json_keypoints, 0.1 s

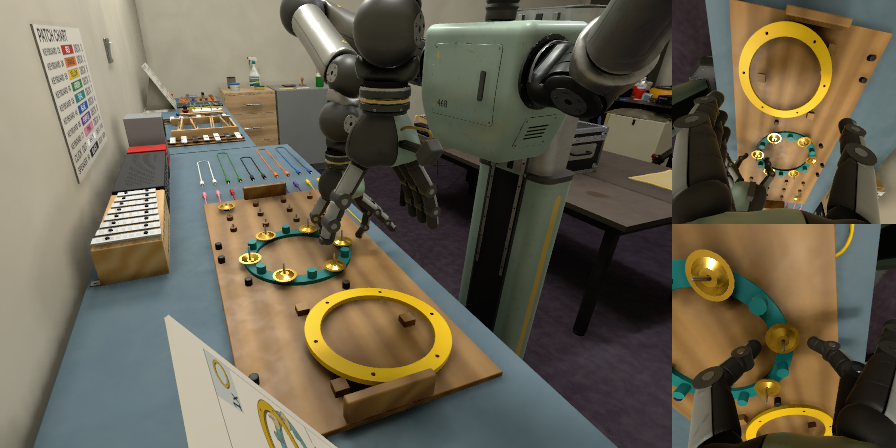R 435 26 865, -3 1 -100, -96 26 3, 54, tips 0 -36 145, 23 103 129, 0 35 146, -23 102 129. L 510 280 1013, 0 0 -100, 100 0 0, 126, tips 0 76 145, 23 -74 147, 0 -74 147, -23 -74 147. Base. Camera 769 685 1239, -39 -81 -43, -90 44 0
{"right": {"points": [439.0, 25.2, 984.5, 470.8, 16.8, 863.4, 399.8, 36.1, 865.7], "thumb": [0.0, -36.1, 144.9], "index": [23.0, 102.6, 129.1], "middle": [0.0, 35.2, 146.4], "ring": [-23.0, 102.4, 129.1]}, "left": {"points": [510.0, 280.6, 1133.0, 583.0, 280.3, 1012.9, 436.9, 280.7, 1013.0], "thumb": [0.0, 75.7, 144.9], "index": [23.0, -74.1, 146.5], "middle": [0.0, -74.1, 146.5], "ring": [-23.0, -74.1, 146.5]}, "base": [0.0, 0.0, 0.000]}

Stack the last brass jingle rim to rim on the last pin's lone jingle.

{"right": {"points": [440.3, 25.0, 1001.9, 472.3, 16.5, 880.7, 400.8, 35.9, 883.1], "thumb": [0.0, -36.5, 145.0], "index": [23.0, 102.0, 129.1], "middle": [0.0, 35.3, 146.4], "ring": [-23.0, 102.1, 129.4]}, "left": {"points": [510.0, 280.5, 1133.0, 583.0, 280.2, 1012.9, 436.9, 280.5, 1013.1]}}
